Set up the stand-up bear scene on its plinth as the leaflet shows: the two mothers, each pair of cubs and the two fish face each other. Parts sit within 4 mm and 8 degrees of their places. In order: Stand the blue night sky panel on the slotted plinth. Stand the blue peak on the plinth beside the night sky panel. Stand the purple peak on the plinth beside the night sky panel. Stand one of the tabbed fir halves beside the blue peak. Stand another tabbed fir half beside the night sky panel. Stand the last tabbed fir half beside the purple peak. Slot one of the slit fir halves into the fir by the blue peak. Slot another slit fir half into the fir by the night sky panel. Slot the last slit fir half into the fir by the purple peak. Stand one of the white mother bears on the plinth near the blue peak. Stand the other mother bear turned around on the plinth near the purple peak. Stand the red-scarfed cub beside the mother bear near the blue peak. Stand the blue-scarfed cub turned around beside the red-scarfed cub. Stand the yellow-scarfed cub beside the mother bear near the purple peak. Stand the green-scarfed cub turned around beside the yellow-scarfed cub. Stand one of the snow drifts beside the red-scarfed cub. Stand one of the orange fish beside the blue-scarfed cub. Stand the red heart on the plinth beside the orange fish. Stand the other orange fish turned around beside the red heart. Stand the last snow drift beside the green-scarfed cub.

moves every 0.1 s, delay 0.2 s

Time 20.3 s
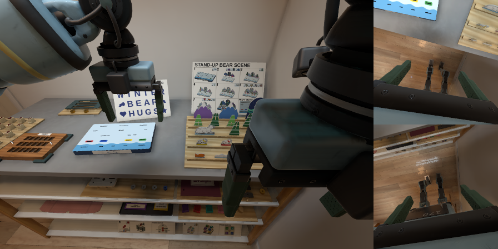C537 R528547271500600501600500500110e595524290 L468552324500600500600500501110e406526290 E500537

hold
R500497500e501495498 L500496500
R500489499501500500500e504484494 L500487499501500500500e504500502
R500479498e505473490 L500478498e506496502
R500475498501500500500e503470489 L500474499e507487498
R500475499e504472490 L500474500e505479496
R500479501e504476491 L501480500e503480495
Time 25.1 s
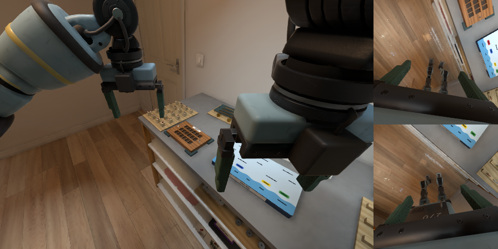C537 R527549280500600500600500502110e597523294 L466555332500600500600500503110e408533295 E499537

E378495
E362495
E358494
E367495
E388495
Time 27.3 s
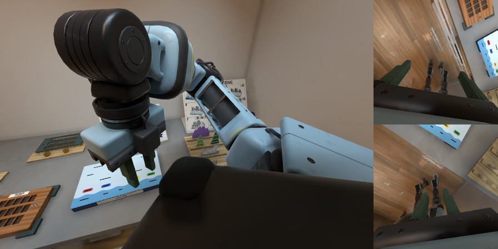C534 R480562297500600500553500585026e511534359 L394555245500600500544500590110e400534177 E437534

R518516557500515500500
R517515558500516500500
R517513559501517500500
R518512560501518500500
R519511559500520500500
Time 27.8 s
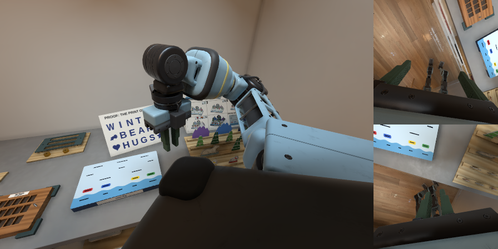C534 R490572329500600499574501568020e550546364 L394555245500600500544500590110e400534177 E437534

R520510559500521500500
R521509559501522500500
R523508558501523500500
R526507557501524500500
R528507556501525500500e515501492
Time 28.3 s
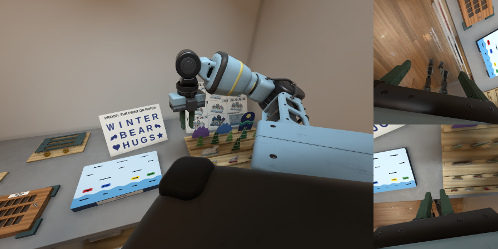C534 R501577358500600499592500538020e574547356 L394555245500600500544500590110e400534177 E437534

R531507555500526500500e512502493
R534506553500527501500e511500493
R537506550501527500500e509500494
R541504547501528500500e506500496
R544504545501529500500
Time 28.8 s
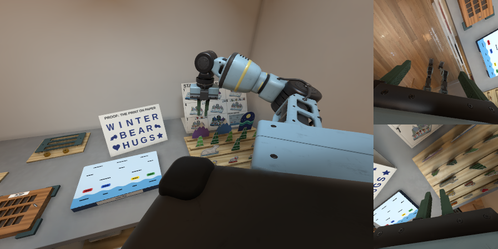C534 R520582391500600499599500487020e582547351 L394556245500600500544500590110e400534177 E437534

R547505541500529500500
R551504537500529500500
R553504533501528500500
R554504529501528500500
R556505525500528500500
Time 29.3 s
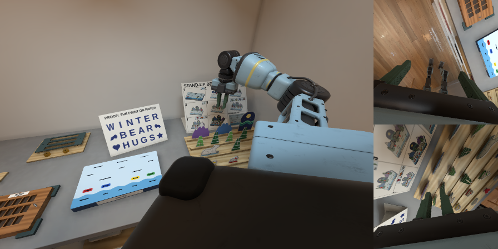C534 R546584413500600499578500438020e585546349 L394555245500600500544500590110e400534177 E437534

R557506521500527500500e499503501
R553507517501524499500
R547507513501521499500
R539508509500517500500
R530510507500513500500
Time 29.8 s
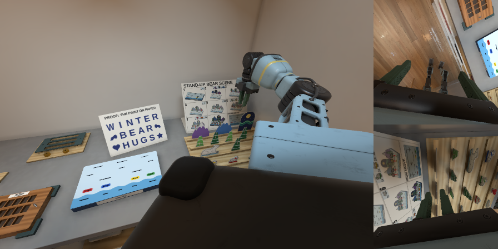C534 R576587424500600500540500408020e586546349 L394555245500600500544500590110e399534177 E437534

R518512505500508499500
R509512502501504499500
R503507501
hold
hold
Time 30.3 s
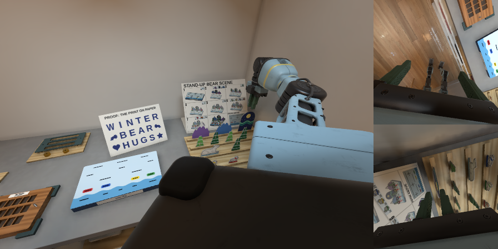C534 R589592426500600500524500403020e584546350 L394556245500600500544500590110e400534177 E437534

hold
hold
R499511499
R499521497499500501500
R499527498
R499529499
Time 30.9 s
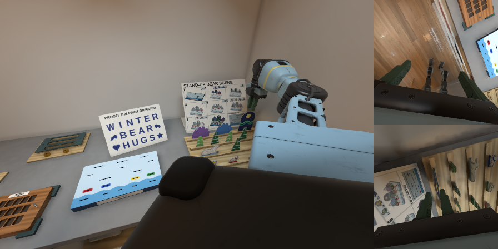C534 R589595426500600500524500403020e585547349 L394555245500600500544500590110e400534177 E437534

R500524500
R501516500
R500509500
R500504500
R500501500
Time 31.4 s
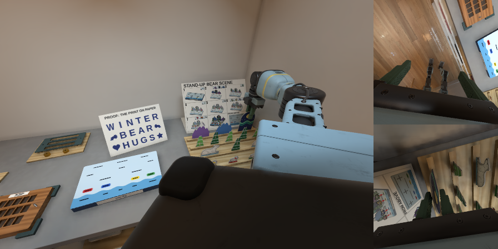C534 R588608426500600499524499403020e586549349 L394555245500600500544500590110e400534177 E437534

hold
R500500500
R500500500500500500481
hold
hold
hold
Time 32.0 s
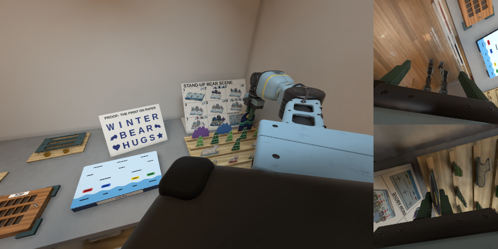C534 R588608426500600499524500403010e586549349 L394555245500600500544500590110e400534177 E437534

R500499500
R500492500
R499485500
R491479500
R480477500
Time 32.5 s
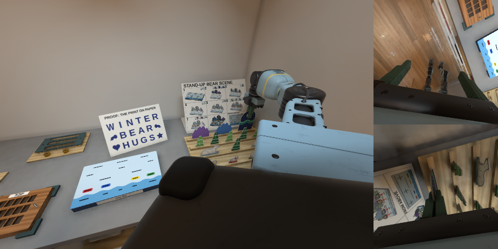C534 R588607426499600500524500403003e586549349 L394555245500600500544500590110e399534177 E437534

R465481501500499500500
R453486501
R447490500
R445491499500499500500
R445493497
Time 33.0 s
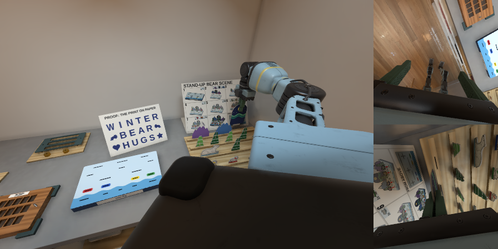C534 R574596426500600500524500403003e584547350 L394555245500600500544500590110e399534177 E437534

R446494495
R446495494499499500500
R446495492
R446496491
R446496489500499501500
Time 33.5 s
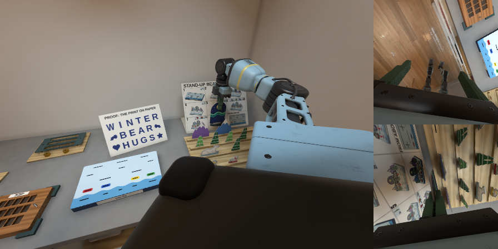C534 R541593424500600499526499403003e576548355 L394555245500600500544500590110e399534177 E437534

R447497487
R447497486
R448498484500499500500
R448498483
R449498481e473500508
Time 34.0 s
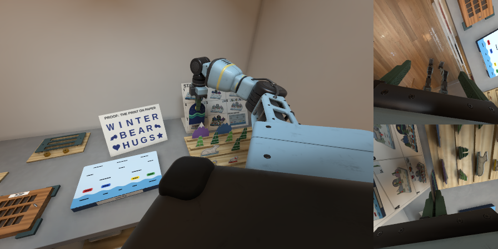C534 R511591417500600500527500404003e564549360 L394555245500600500544500590110e399534177 E437534

R449499479500499500500e473499506
R450499477e471499506
R451500476
R452500475
R452501473499499500500
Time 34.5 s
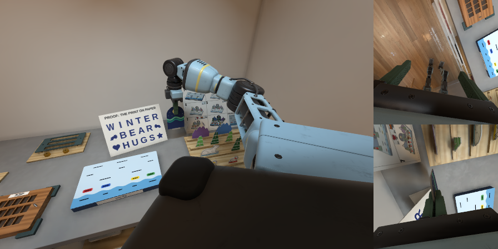C534 R486590406500600500528500404003e549550364 L394556245500600500544500590110e399534177 E437534

R453502471
R454502470500499500500
R455502469
R457502468e468500496
R457504467500499500500e468499494
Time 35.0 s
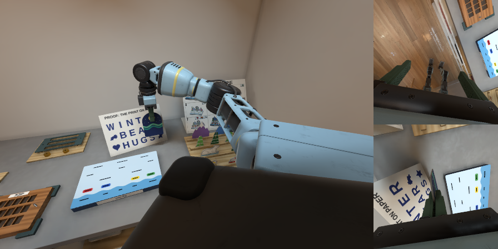C534 R460591391500600499530500404003e531551365 L394555245500600500544500590110e400534177 E437534

R458505466e466500493
R461507466
R464508468500499501500
R471509473
R478512478
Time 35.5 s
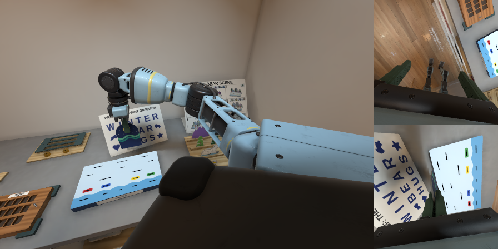C534 R435594371500600500531500405003e512552361 L394555245500600500544500590110e400534177 E437534

R487512487
R494512494
R498508498
hold
R500500500
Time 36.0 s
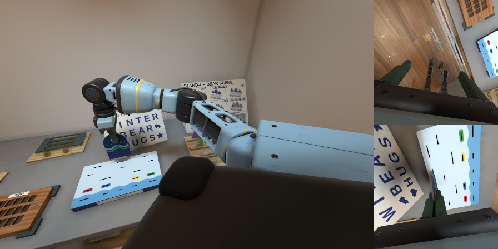C534 R427600362499600500531500405003e504555358 L394555245500600500544500590110e400534177 E437534

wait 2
R500502501500500499500
R499504501
R499506501
R499506501
R499505501
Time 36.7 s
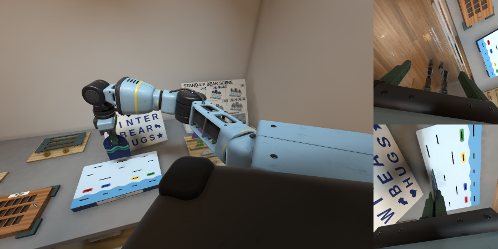C534 R426601363500600500531500405003e503556357 L394555245500600500544500590110e400534177 E437534

R499505501
R500506500
R500506500
R500505500
R500505500
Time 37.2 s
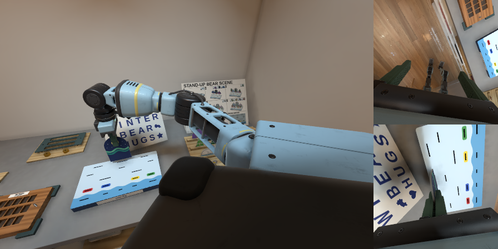C534 R426604363500600500531500405003e503557357 L394555245500600500544500590110e400534177 E437534

R500506500
R500506500
R500504500
hold
R500502500500500499500
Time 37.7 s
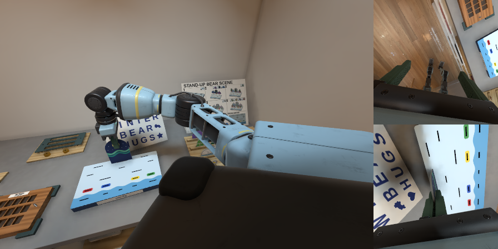C534 R426607363500600500531500405003e503558357 L394555245500600500544500590110e400534177 E437534

hold
R500500500500500500500
hold
hold
hold
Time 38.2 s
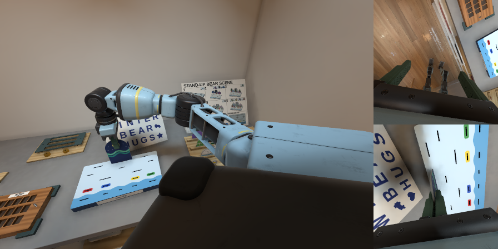C534 R426607363500600500531500405003e503558357 L394555245500600500544500590110e400534177 E437534

hold
R500500500500500500515
R500500500500500500507
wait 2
R500497500
R500490500
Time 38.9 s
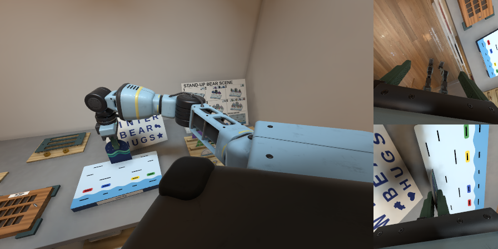C534 R426607363500600500531500405009e503558357 L394555245500600500544500590110e400534177 E437534

R500480500
R500471500500500499500
R508467503500495499500
R521468508500486500500
R535474515500477500511
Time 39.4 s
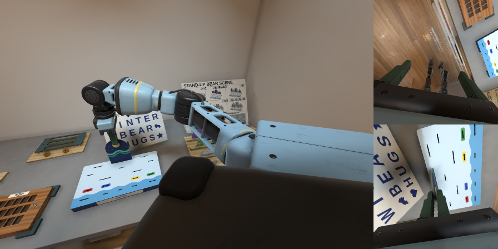C534 R426599363500600500531500405009e502555357 L394555245500600500544500590110e400534177 E437534

R546483519500469500500
R553491522500464500500e551495513
R554495522500463500500e552495510
R553497522500463500500
R554498522500463500500
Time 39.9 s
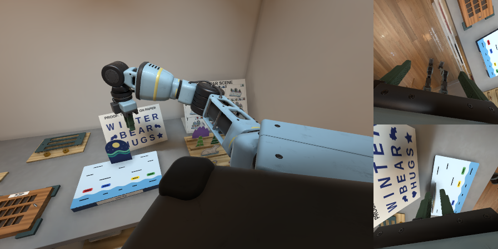C534 R446587371500600500571500430020e520551363 L394555245500600500544500590110e400534177 E437534

R554500522500463500500
R554501522500463500500
R553501522500463500500
R554502523500463500500
R553503522501463500500
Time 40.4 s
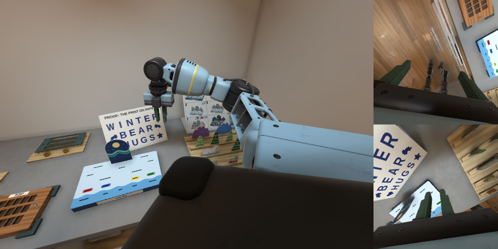C534 R476586384500600500600500492020e548550364 L394555245500600500544500590110e400534177 E437534

R553503522501462500500
R553503522501462500500
R554504523501463500500
R554506523500463500500
R553507522500463499500e525500486
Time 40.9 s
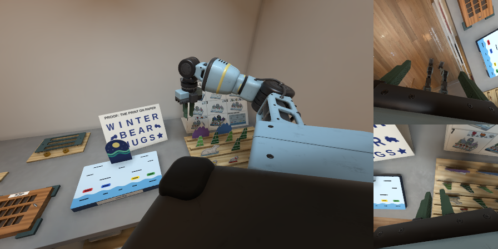C534 R502588395499600501585500553020e571548357 L394555245500600500544500590110e400534177 E437534

R553508522501463500500
R552509522501463500500
R550511521501465499500
R544511519501469500500
R538512516501473500500
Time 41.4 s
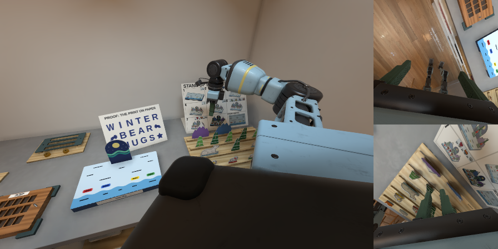C534 R531592408499600500531500595020e584548350 L393556245500600500544500590110e399534177 E437534

R530513512501479500500
R521513509501485500500
R511514505501492500500
R504510502501497500500
R501505500
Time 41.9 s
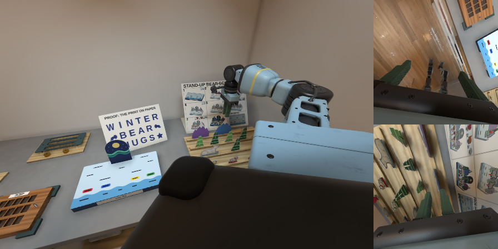C534 R552598416499600500481500598020e587547347 L393556245500600500544500590110e399534177 E437534

R500501500
hold
hold
R499508501499500499500
R499517502
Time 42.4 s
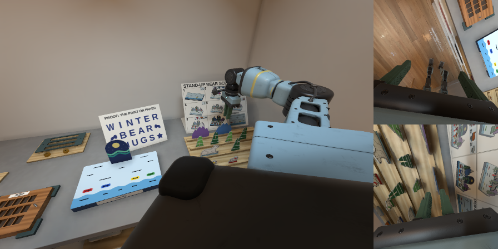C534 R554602417499600500476499597020e588547347 L393556245500600500544500590110e399534177 E437534

R499523502500500499500
R500525501
R500520500
R500513499
R500508499
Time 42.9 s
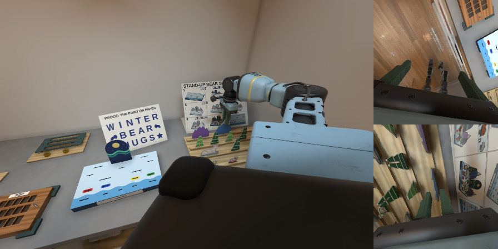C534 R554612418501600500476500597020e586548348 L393556245500600500544500590110e399534177 E437534

R500504500
hold
hold
R500500500500500500480
hold
hold
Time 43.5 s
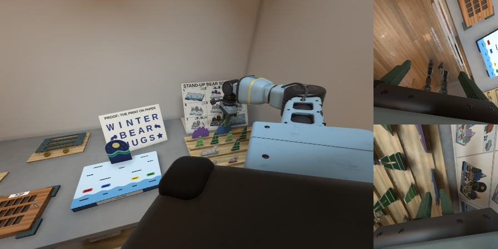C534 R554615418501600500476500597020e586548349 L393556245500600500544500590110e399534177 E437534

hold
R500499500
R500493500
R499485500e501503500
R493479501
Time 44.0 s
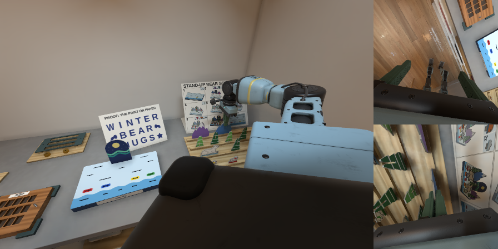C534 R554615418501600500476500597003e586548349 L393556245500600500544500590110e399534177 E437534

R484475501
R470476501500499500500
R458479501
R452482500
R450483499499499500500
